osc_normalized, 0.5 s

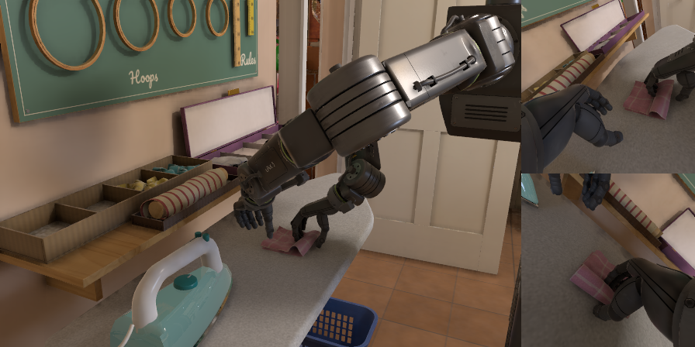R 381 123 894, 11 6 -99, 99 5 12, 40, tips 13 13 104, 18 65 105, 4 66 105, -11 66 103, -23 68 92. L 425 257 969, -8 -26 -96, -83 55 -8, 39, tips 12 -13 105, 18 -65 106, 3 -66 106, -11 -66 102, -23 -68 92. Base. Camera -9 1013 1366, 48 -82 -30, -86 -50 0

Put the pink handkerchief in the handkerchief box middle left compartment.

[0.028, -0.014, -0.011, -0.007, -0.022, 0.000, 0.51, 0.005, 0.105, -0.015, 0.000, -0.057, -0.007, 0.000, -0.035, -0.006, 0.000, -0.045, -0.006, 0.000, -0.041, 0.000, 0.000, 0.000, 0.000, 0.000, 0.000, 0.000, 0.01, 0.000, 0.000, 0.000, 0.000, 0.000, 0.000, 0.000, 0.000, 0.000, 0.000, 0.000, 0.000, 0.000, 0.000, 0.000, 0.000, 0.000, 0.000]
